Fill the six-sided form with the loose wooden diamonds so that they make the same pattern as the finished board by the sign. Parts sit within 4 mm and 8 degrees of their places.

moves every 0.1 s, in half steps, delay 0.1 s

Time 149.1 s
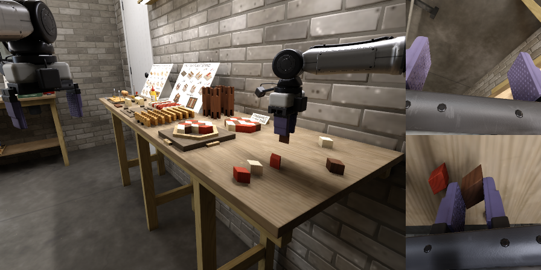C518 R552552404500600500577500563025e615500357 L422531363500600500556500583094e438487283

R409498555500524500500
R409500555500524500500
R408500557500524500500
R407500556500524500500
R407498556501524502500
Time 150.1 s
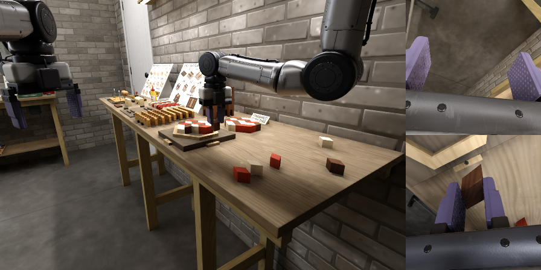C518 R505552433500600499597500525025e563512380 L422531363500600500556500583094e438487283

R414500552501522502500
R426500544501522502500
R450500530501518502500
R470500517500512500500
R490502507500506500500
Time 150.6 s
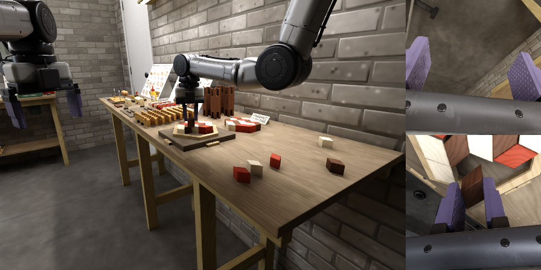C518 R487552444500600500600500507025e546508388 L421531363500600500556500583094e438487283

hold
hold
hold
R500506500
R500512500
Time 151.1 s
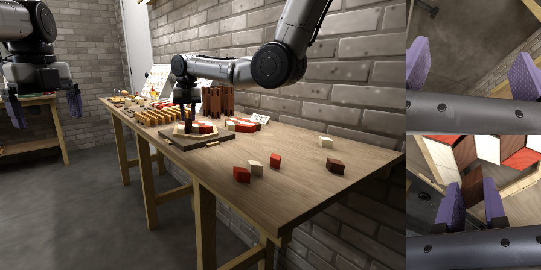C518 R486553445500600500600500505025e545507388 L422531363500600500556500583094e438487283

R499516503
R496518506
R496518506
R496518506
R498516505
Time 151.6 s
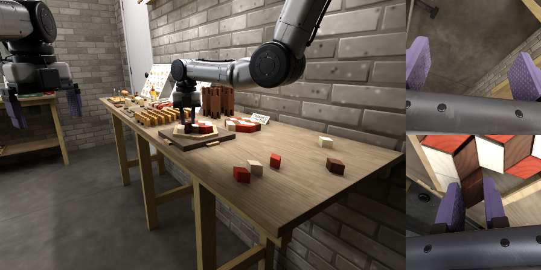C518 R486557446500600500600500505025e544507389 L422531363500600500556500583094e438487283

R499514503
R499510503
R500508500500500500514
R498502501500500500511
R500500500
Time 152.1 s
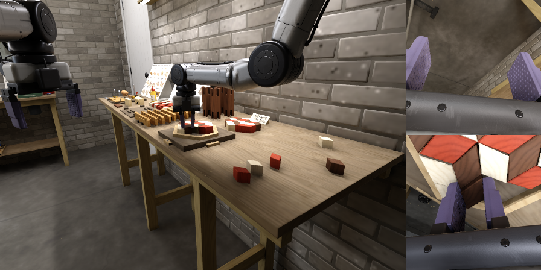C518 R485560446500600500600500505025e544507390 L422531363500600500556500583094e438487283

hold
hold
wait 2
R500498500
R500494500
R504486494
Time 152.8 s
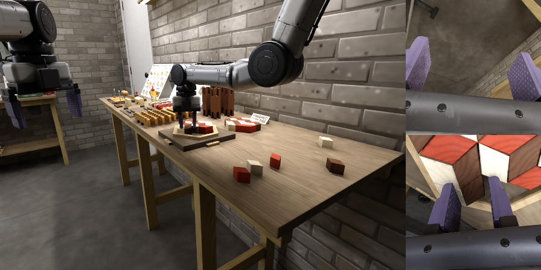C518 R485560446500600500600500505036e544507390 L422531363500600500556500583094e438487283

R512480483
R529482459500498500500
R546490436500496500500
R560498419500496500500
R564500410500496500500
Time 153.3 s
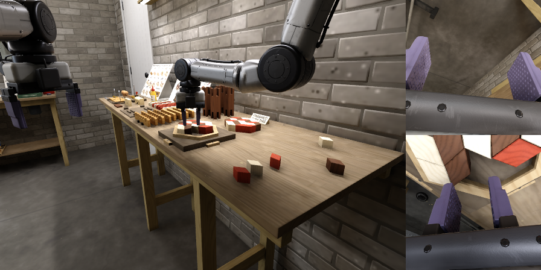C518 R490556439500600500600500507036e550510383 L422531363500600500556500583094e438487283

R565500407500494500500
R567502406
R568504408499496498500
R566506409499496498500
R566510409499494498500
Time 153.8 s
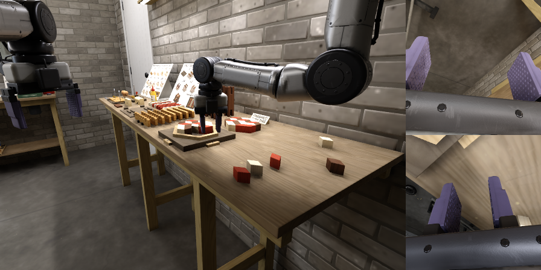C518 R508556413500600500599500511036e572513358 L422531363500600500556500583094e438487283

R566514409
R566516409500496500500
R564516410500496500500
R563516415500496500500
R555516426498496501500
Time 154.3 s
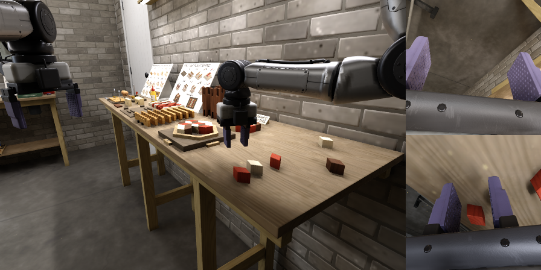C518 R525559390500600500599500515036e591506338 L422531363500600500556500583094e438487283

R537512448498496501500
R520506472
R506502490
R503500496
hold
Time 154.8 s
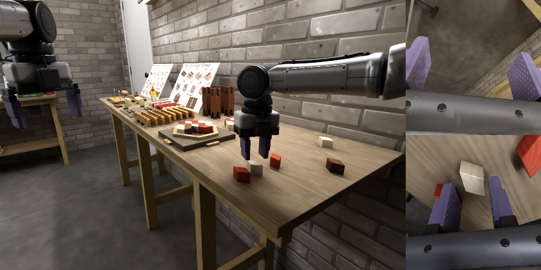C518 R532561380500600500599500517036e596502332 L422531363500600500556500583094e438487283

hold
R500508500
R500516500
R502520499
R500518500
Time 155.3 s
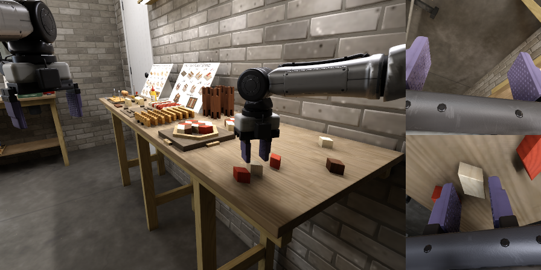C518 R532564380500600500599500517036e596502332 L422531363500600500556500583094e438487283

R500514500
R500510500
hold
hold
hold
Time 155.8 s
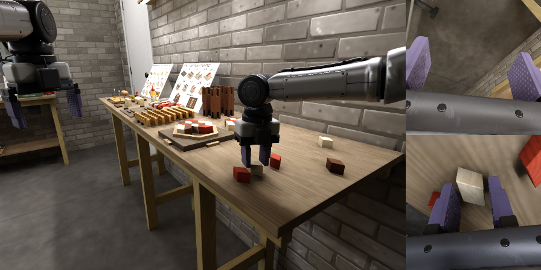C518 R532566380500600500599500517036e596502333 L422531363500600500556500583094e438487283

R500500500500500500464
hold
hold
hold
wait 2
R498494501
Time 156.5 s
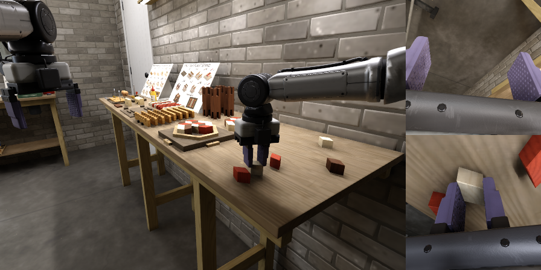C518 R532566380500600500599500517025e596502333 L422531363500600500556500583094e438487283

R498484501
R492462511500502500500e499502507
R481438530
R465432555502504499500
R452450578500504500500
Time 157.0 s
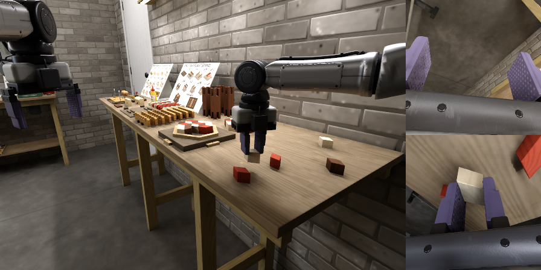C518 R528555386500600500599500515025e593504336 L422531363500600500556500583094e438486283

R443472591500504500500
R441488597500504500500
R441498597500506500500
R441500597
R440500599502504499500
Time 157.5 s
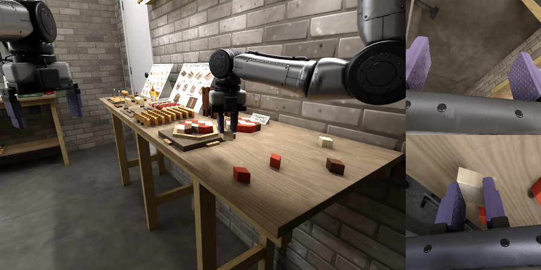C518 R515552407500600500599500511025e579511351 L422531363500600500556500583094e438486283

R439500598502504499500
R438502596500504500500
R439502598501504502500
R442500594501504502500
R446500585500506500500
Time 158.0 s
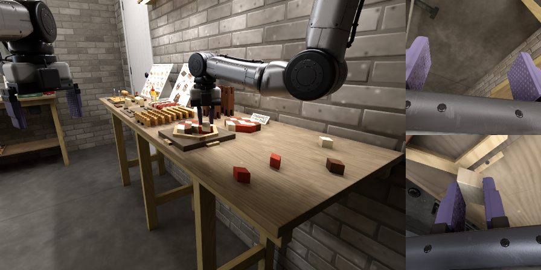C518 R499552435500600500600500508025e557511378 L422531363500600500556500583094e438486283

R457500566
R474500542
R489500519
hold
R498500501501502502500
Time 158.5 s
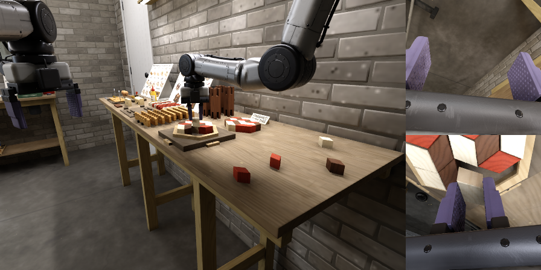C518 R493552445500600500600500506025e549509386 L422531363500600500556500583094e438486283

R500500500
hold
R500504500
R500510500
R498514501
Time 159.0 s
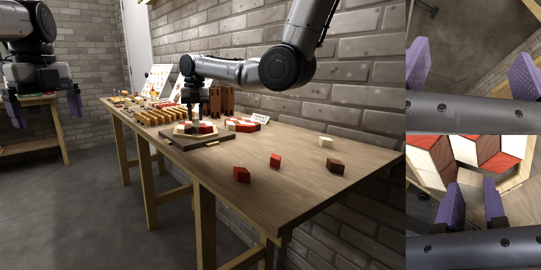C518 R493553445500600500600500505025e549509386 L422531363500600500556500583094e438486283

R497518504
R496520506
R496518506
R497516504
R497516504
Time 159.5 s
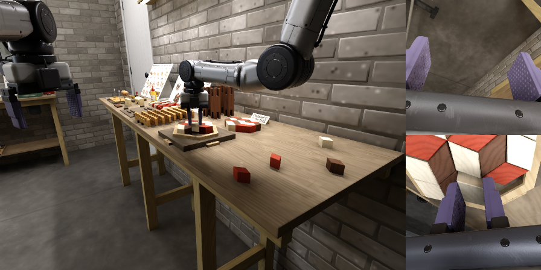C518 R492558446500600500600500505025e548508387 L422531363500600500556500583094e438486283

R499512503
R499508503
R500504500500500500514
R500502500500500500512
hold
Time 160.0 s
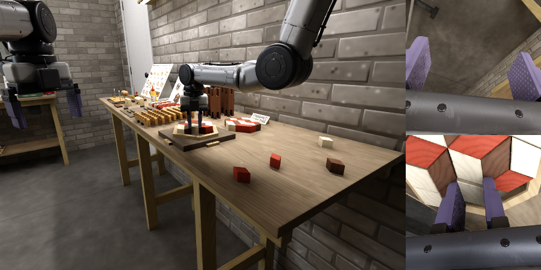C518 R492560447500600500600500505026e548508388 L422531363500600500556500583094e438486283

hold
hold
hold
hold
R500496500
R504490498
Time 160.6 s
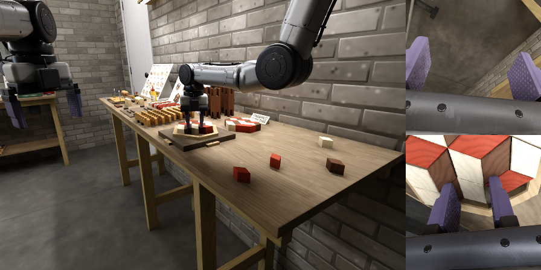C518 R492560447500600500600500505037e548508388 L422531363500600500556500583094e438486283

R512482496500502500500
R536482491
R566486485499504498500
R593492480
R607498478500504500500
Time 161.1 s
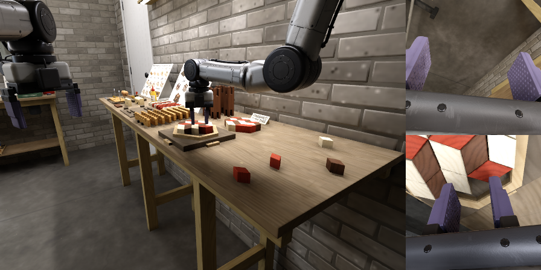C518 R501556444500600500600500503037e557511382 L422531363500600500556500583094e438486283

R613500475500504500500e596512459
R614502474500504500500
R614500474500504500500
R615500476500504500500
R615502476499504498500
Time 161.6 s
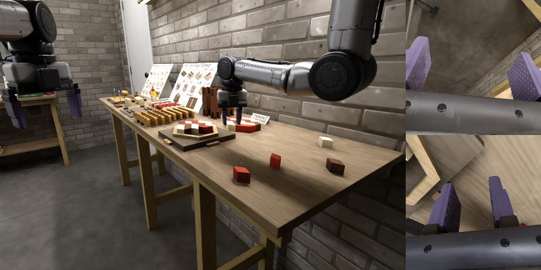C518 R530556437500600500600500499037e581512370 L422531363500600500556500583094e438487283

R615502476499504498500
R614502474500504500500
R614502474500504500500
R614506474500504500500
R614510474500504500500
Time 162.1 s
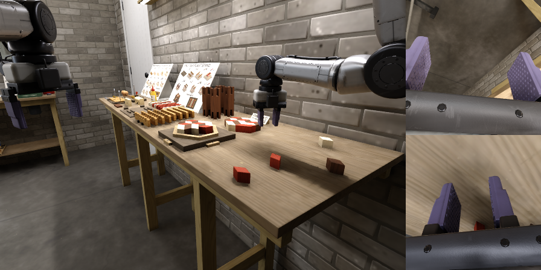C518 R559556430500600500600500496037e601507358 L422531363500600500556500583094e438487283

R616514473500504500500
R614518474499504498500
R611518476499504498500
R603516478500504500500
R580512482500504500500
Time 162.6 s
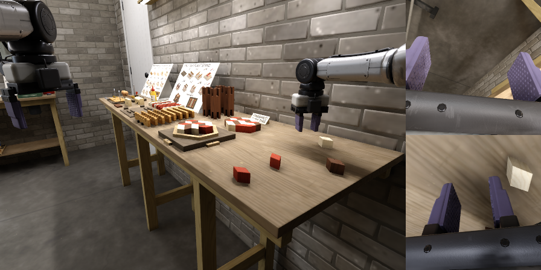C518 R588560423500600500600500493037e616498347 L422531363500600500556500583094e438487283

R550508488
R521504494
hold
R502500499
hold
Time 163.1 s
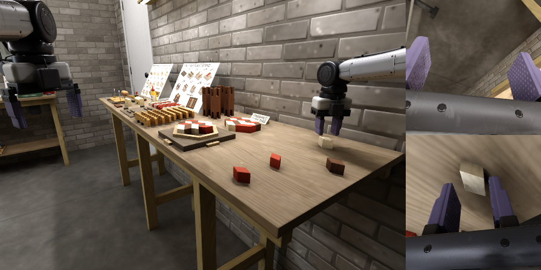C518 R597561421500600500600500491037e619495345 L422531363500600500556500583094e438487283

hold
R500508500500502500500
R499516498
R499520498500502500500
R499518498
R500514500
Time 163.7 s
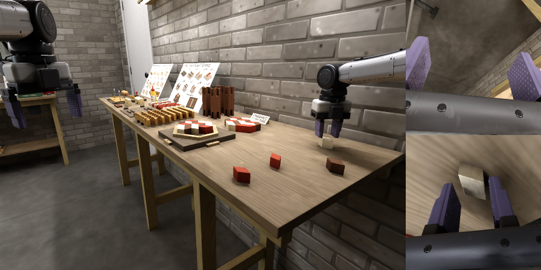C518 R597564421500600500599500490037e617496345 L422531363500600500556500583094e438487283

R500510500
hold
hold
R502500499500502500464
hold
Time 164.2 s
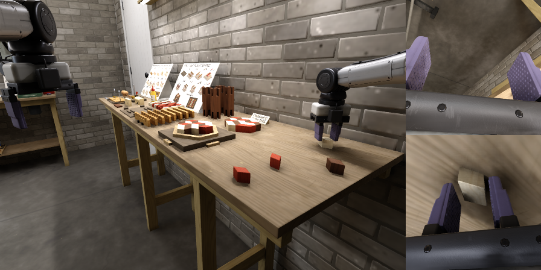C518 R597566421500600500599500490037e617496345 L422531363500600500556500583094e438487283

hold
hold
hold
hold
hold
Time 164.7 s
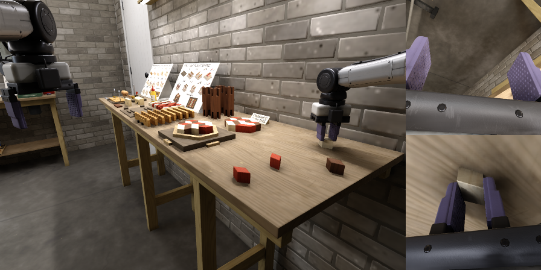C518 R597566421500600500599500489025e617496345 L422531363500600500556500583094e438487283

hold
R500498500
R498490501
R495476503
R476450505500498500500
R453432510500496500500
R422440514500494500500
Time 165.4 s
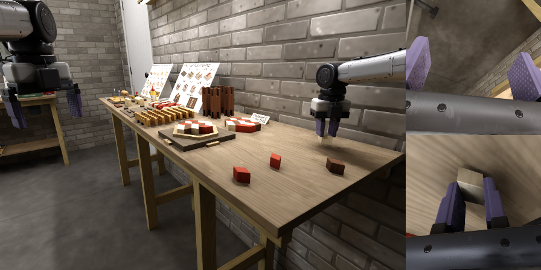C518 R594559421500600500599500490025e617496345 L422531363500600500556500583094e438487283

R400460519
R388482522500496500500
R386494523500496500500
R386500523500494500500
R386500522500494500500
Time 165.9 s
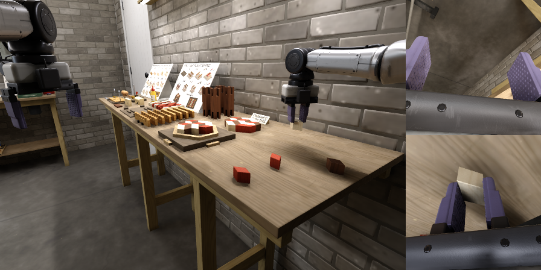C518 R571552426500600500600500494025e608503353 L422531363500600500556500583094e438487283

R386500522
R386500522499496503500
R388500522499494503500
R388500522500494500500
R388500522500496500500
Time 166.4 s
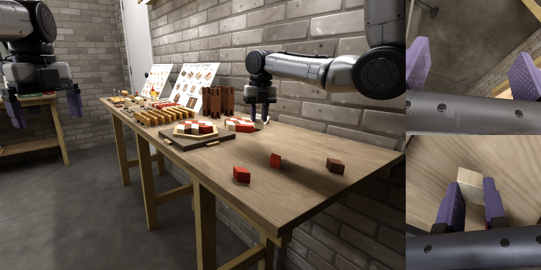C518 R540552433500600500600500499025e586511369 L422531363500600500556500583094e438487283

R386502522500496500500
R387502521500494500500
R389502520501494502500
R396500521501496502500
R409500519500496500500
